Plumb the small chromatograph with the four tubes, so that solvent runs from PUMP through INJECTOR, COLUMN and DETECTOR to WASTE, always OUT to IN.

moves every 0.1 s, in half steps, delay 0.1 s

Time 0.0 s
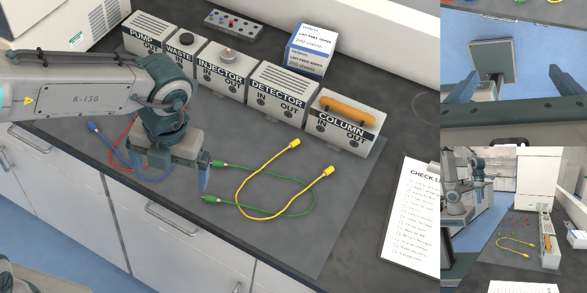C553 R485685369501600502596500472110e414594325

hold
B505500494
B518500480
B534499460
R504502505 B547498444
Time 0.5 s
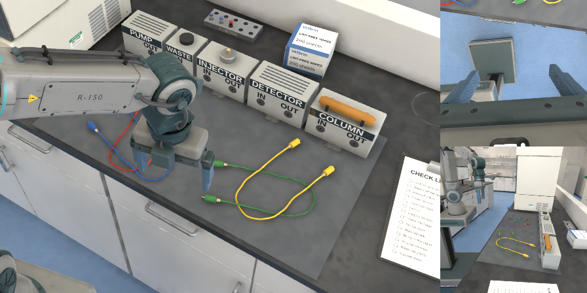C553 R491685371501600503594500467110e417594330

B553497437
B551497441
B542498452
B527499470
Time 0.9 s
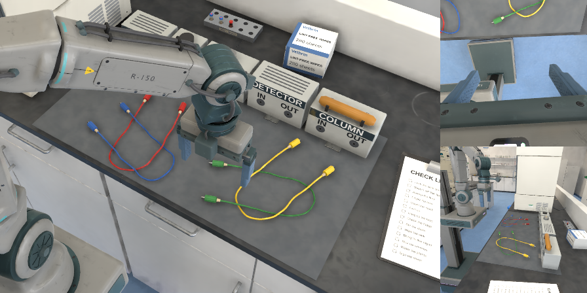C553 R509685375501600502587500451110e429594347

hold
R495498498
hold
hold
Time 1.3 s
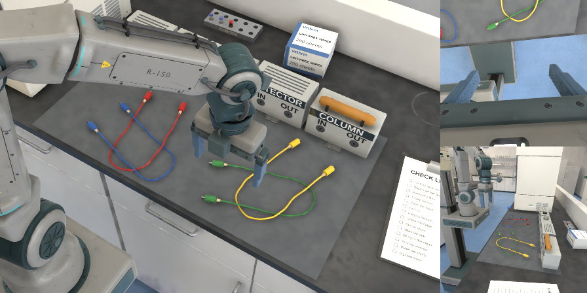C553 R510685375501600502586500450110e430594348

hold
hold
R488510523502498499496
R477524549502498499488
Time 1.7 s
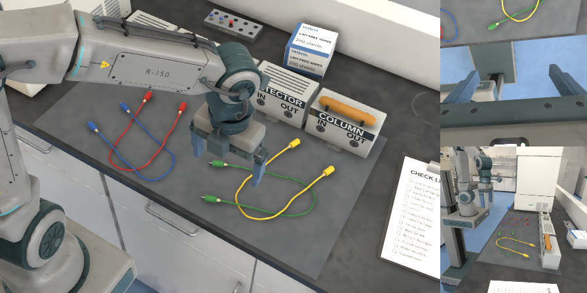C553 R510685377501600503587500450106e430594348

R465536571504496498500
R456542586506494498491
R452546590507494495500
R452546590507494495492
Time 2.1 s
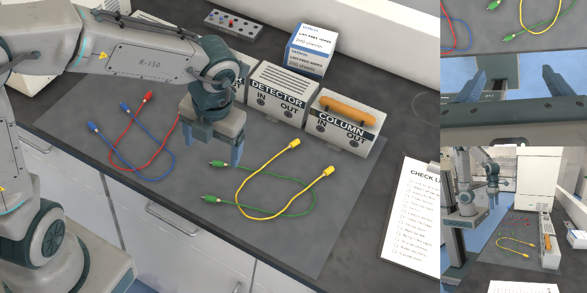C553 R501694393504600506588500453089e430594352

R452546592507494497500
R452546592507494497492
R452548592507494497500
R452548590507494497491
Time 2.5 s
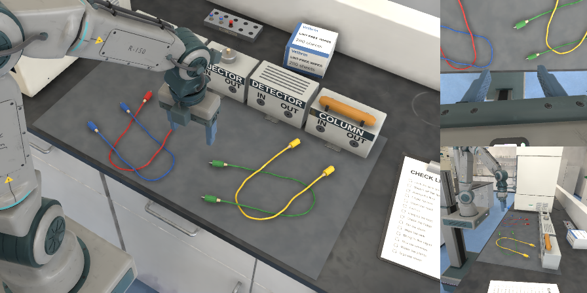C553 R491704413506599510590499457073e430595362

R454548591506494498500
R454546591507494497492
R453546594507494497500
R453546594508494499492
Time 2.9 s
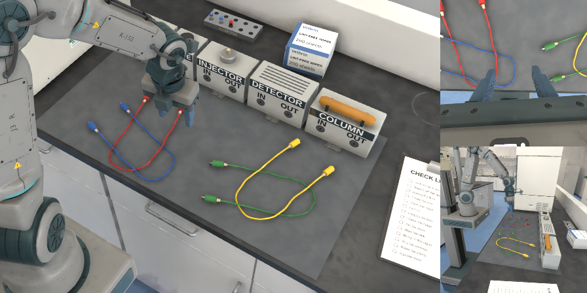C553 R481714432507599515592499461056e430599376

R453546594508494499500
R452546592507494497491e485530572
R453544594507494497500
R456546595507494497492
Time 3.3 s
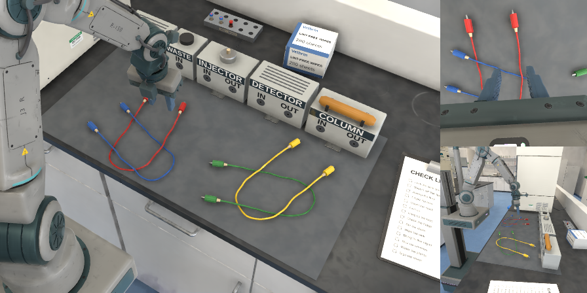C553 R471724452508598520594499465039e427605391

R455546593508494499500
R455544589508494499497
R461536576506494498500
R472528556504496498500
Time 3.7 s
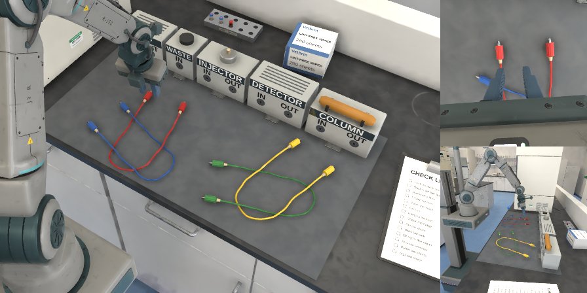C553 R462733471509597524595499469028e425613404

R485514530
hold
hold
hold
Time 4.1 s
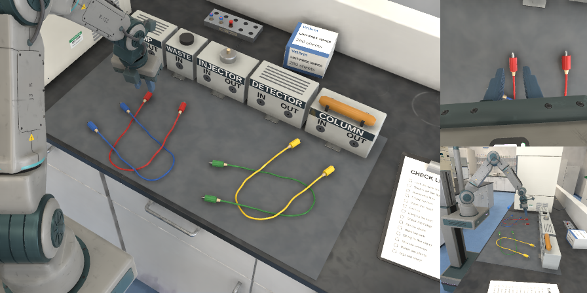C553 R460735475509596525595499469028e424615407

R502524504500506500500
R503546507500510500500
R503556507500508500500
R502548504
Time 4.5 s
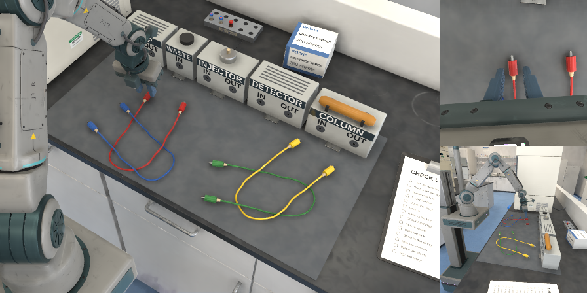C553 R460742476510596524594499465028e424620411

R500528500
hold
R500500500
R500498500500500500472
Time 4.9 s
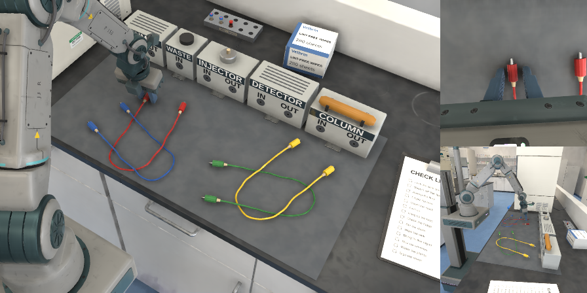C553 R460746476510596525593499464028e426622413

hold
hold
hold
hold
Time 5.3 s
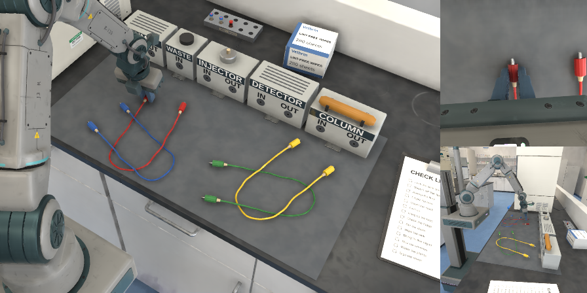C553 R460746476510596524593499464013e425622413

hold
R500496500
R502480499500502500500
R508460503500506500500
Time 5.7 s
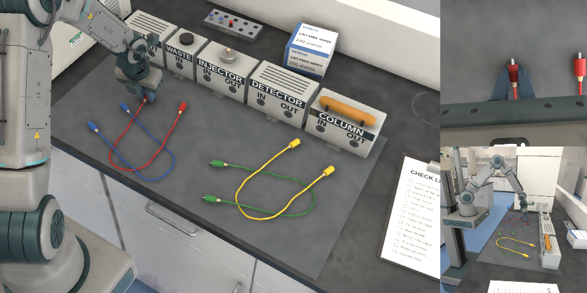C553 R460744476510596524593499464013e425621413

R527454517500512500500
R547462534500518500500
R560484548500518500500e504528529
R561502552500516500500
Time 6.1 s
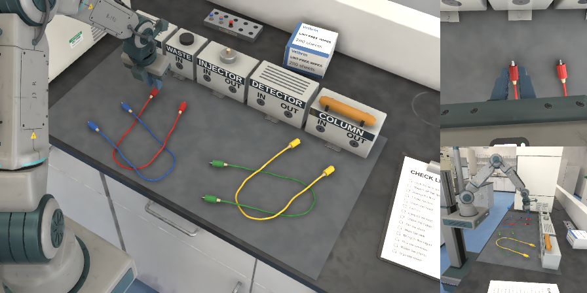C553 R469737482513596523589500454007e424622414

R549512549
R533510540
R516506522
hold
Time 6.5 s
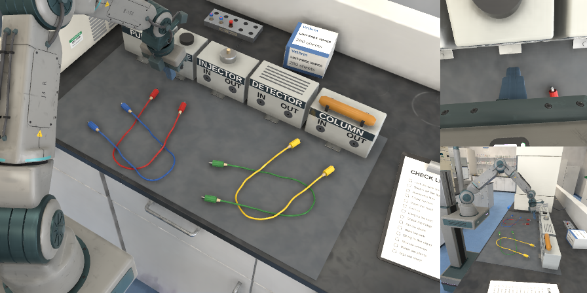C553 R476739490513597522587499451000e427629420

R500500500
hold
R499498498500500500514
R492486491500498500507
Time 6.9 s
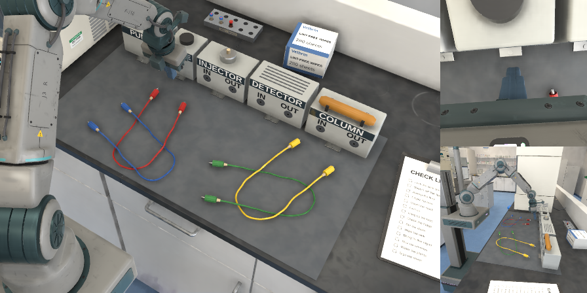C553 R476739490513596523587499451012e427629420

R480474478500496500509
R461476460500488500500
R449488446500482500523
R451496447500482500500
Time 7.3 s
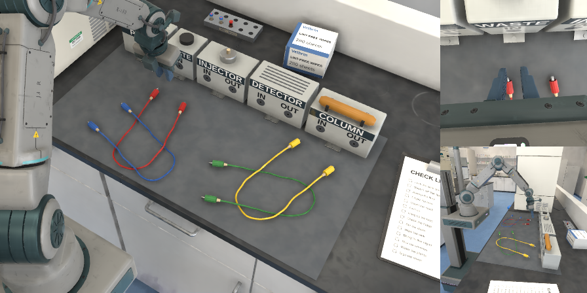C553 R469735482512596524591500458029e425621413

R463498459500488500500
R477500477500494500500
hold
hold
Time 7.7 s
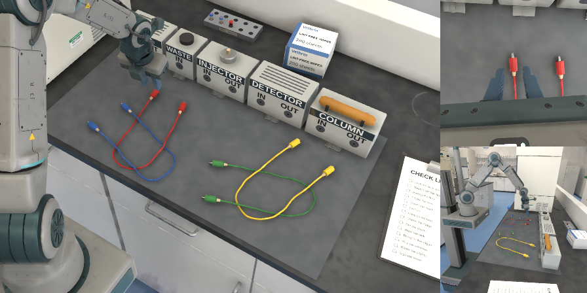C553 R464735477511596525593499463029e424617409

hold
R504524505500502500500
R507548510500504500500
R504558509
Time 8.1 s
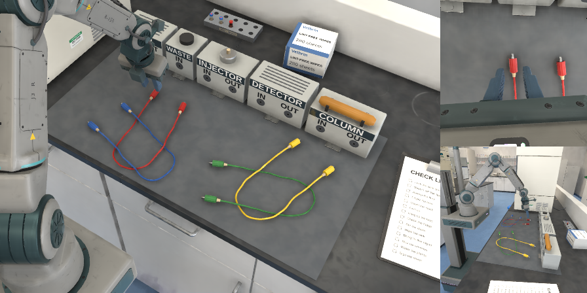C553 R464740478511596525592499461029e425620412

R502548504500502500500
R502528499
hold
hold
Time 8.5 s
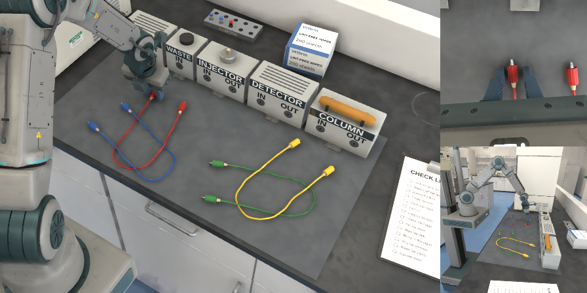C553 R465746478511596524592499461029e427624415

R500500500500500500472
hold
hold
hold
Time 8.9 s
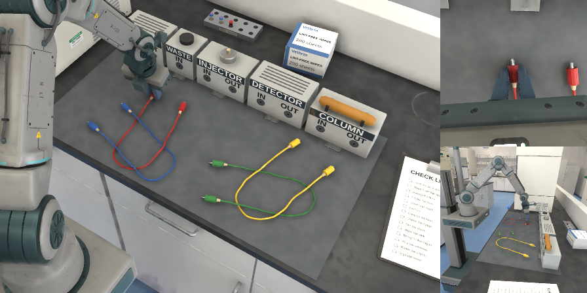C553 R465746478511596524592499461013e427624415

hold
hold
R503474501500504500500
R509450507500506500500
R531450528500512500500
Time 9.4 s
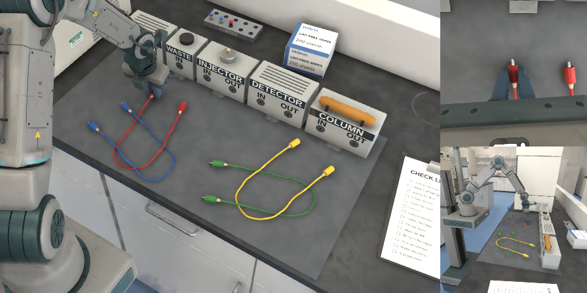C553 R465741479512596524591500459013e425621413

R555474548500518500500e498528525
R557498556500516500500e508542538
R541508550
R521506530
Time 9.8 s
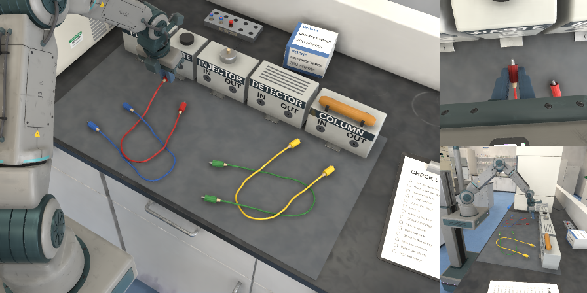C553 R475739489514596523587499450013e426628419

R507504510500500500500
hold
hold
hold
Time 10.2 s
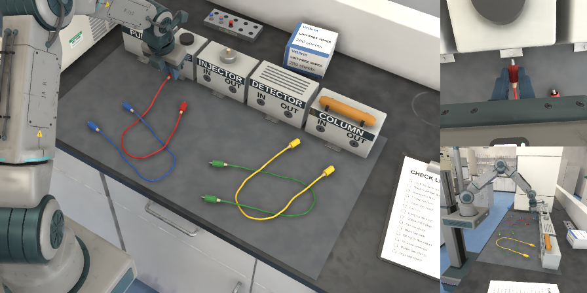C553 R476739490514596523587499450013e427629420

hold
R505500511
R509500520
R512502523
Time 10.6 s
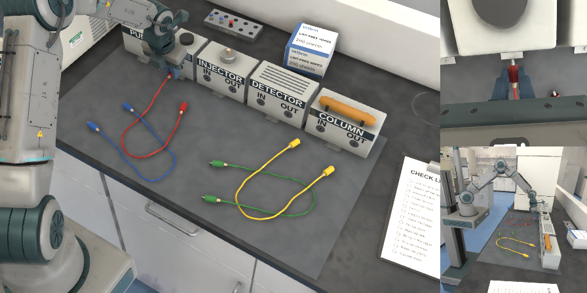C553 R477739492514596522587499450013e427631422

R513500521
R513500521
R515500520
R512500519
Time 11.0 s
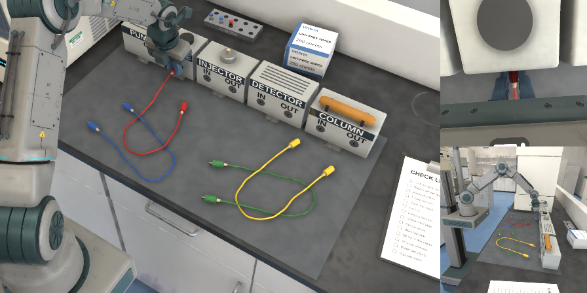C553 R479739496513597522587499450013e429634424

R509500511
hold
hold
hold
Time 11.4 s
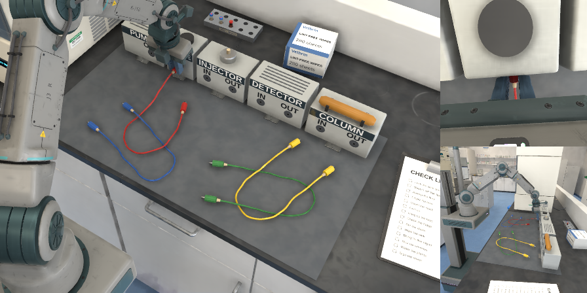C553 R479739496513597521587499450013e429634424

hold
R504500505
R502500499
R501500497
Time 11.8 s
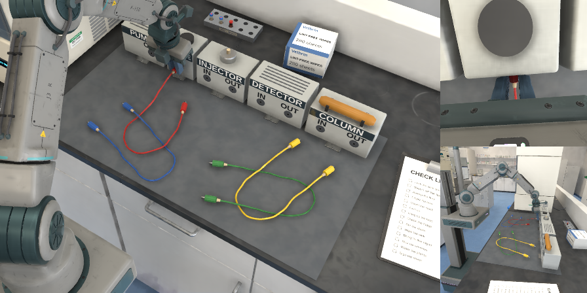C553 R479739496513597522587500450013e429634423

hold
hold
R501498497500500500515
hold
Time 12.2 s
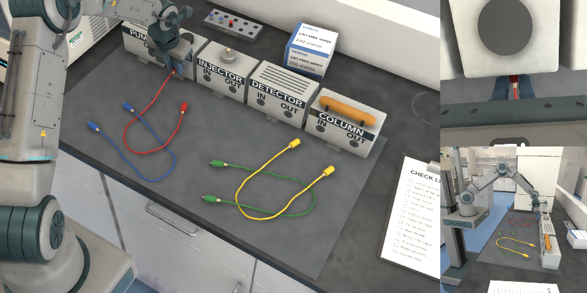C553 R479739496513596523587500450027e429633423

hold
hold
R498500501
hold
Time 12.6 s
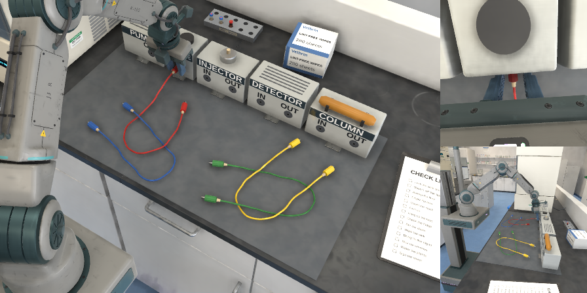C553 R479739495513596523587500450028e429633423

hold
hold
R493474488
R489452470500496500500
R497454438502480499500
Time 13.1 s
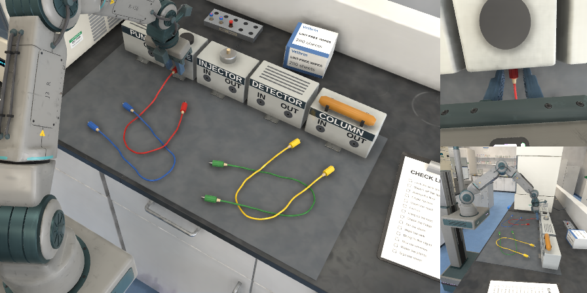C553 R477734493513596523587500451028e428629420

R514478411500464500500
R527500399498456501500
R529514401500458500500
R527520415500466500500
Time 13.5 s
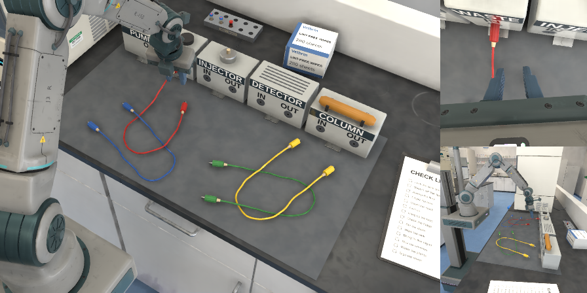C553 R482733474507596526597499477028e438617406

R522514434500476500500
R512508462498486501500
R502502488
hold
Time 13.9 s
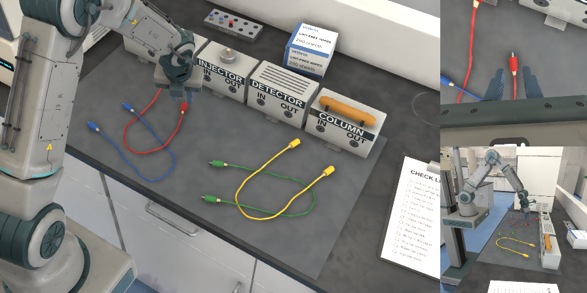C553 R485735465503596527599499489028e444615401

hold
R502524504500502500500
R505546507500504500500
R504554509e513530531
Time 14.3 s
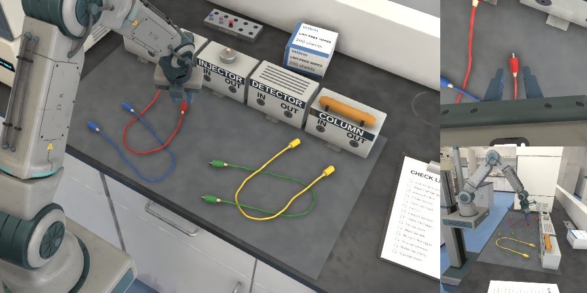C553 R485740466504596526599499488028e446617404

R502546506
R501526502
hold
R500500500
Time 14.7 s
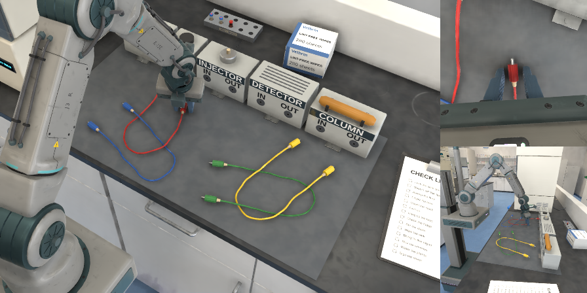C553 R485746467504596526599499488028e447621408

R500500500500500500472
hold
hold
hold
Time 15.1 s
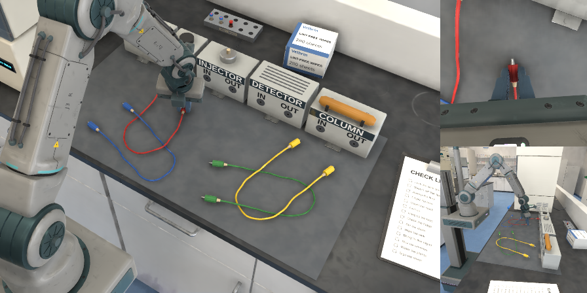C553 R485746467504596526599499488013e448621408

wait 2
R500474500500502500500
R504450498500506500500
R528438488500512500500
R557444476500516500500
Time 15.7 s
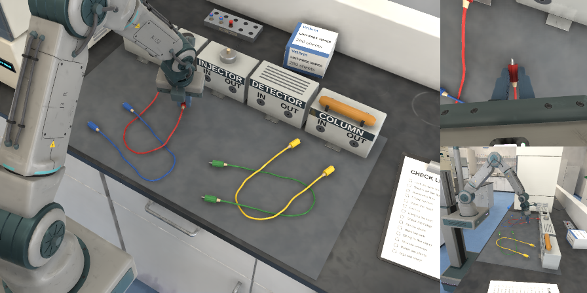C553 R487738466505596526599499483013e445617404

R582464467500518500500
R594486460500516500500
R598500460500516500500
R598502460500516500500
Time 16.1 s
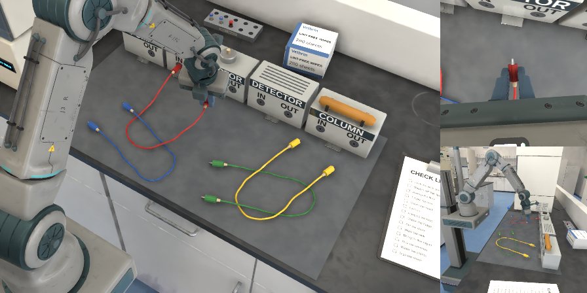C553 R506733458508596525596500471013e452617400

R597502458500516500500e542518497
R597502458500516500500
R598502460499516498500
R601502461499516498500
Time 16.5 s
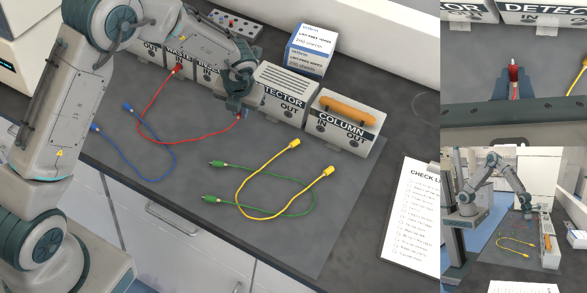C553 R527734449511596524592499460013e461621400

R600508468502516499500
R594516480502516499500
R569524499500510500500
R541526519
